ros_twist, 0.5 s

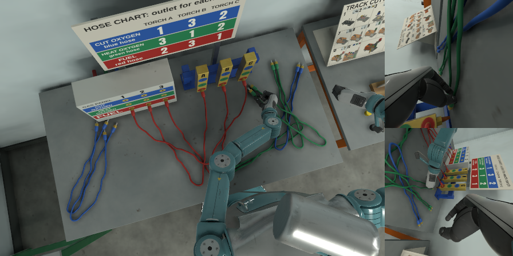R 448 -391 253, 57 -30 -77, 46 89 0, 10, tips 15 29 124, 15 65 125, 7 44 74. L 557 -157 14, 63 33 -70, -51 86 -4, 0, tips 15 -37 126, 16 -54 126, 7 -43 69. Base. Camera 268 243 1274, 18 -5 -98, -27 -96 0

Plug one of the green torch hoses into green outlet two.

right_twist: {linear: {x: 0.000, y: 0.000, z: 0.000}, angular: {x: 0.00, y: 0.00, z: 0.00}}
right_gripper: {position: 0.010}
right_thumb: {thumb_x: 0.000, thumb_y: 0.000, thumb_z: 0.000}
right_index: {index_x: 0.000, index_y: 0.000, index_z: 0.000}
right_middle: {middle_x: 0.000, middle_y: 0.000, middle_z: 0.000}
left_twist: {linear: {x: -0.002, y: -0.002, z: 0.059}, angular: {x: -0.02, y: 0.01, z: -0.02}}
left_gripper: {position: 0.000}
left_thumb: {thumb_x: 0.000, thumb_y: 0.000, thumb_z: 0.000}
left_index: {index_x: 0.000, index_y: 0.000, index_z: 0.000}
left_middle: {middle_x: 0.000, middle_y: 0.000, middle_z: -0.011}
cmd_vel: {linear: {x: 0.000, y: 0.000}, angular: {z: 0.000}}
